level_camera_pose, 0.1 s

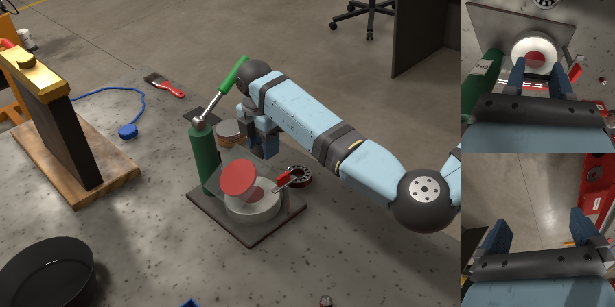R 411 497 1268, 0 100 0, -78 0 -62, 94. L -28 660 871, -1 100 0, 62 0 -78, 40. Camera 817, -9 61 79, 99 15 0
R603624567500600500422500438094 L493665468499600500562500422040

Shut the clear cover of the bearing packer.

L497672471500600500562500422036
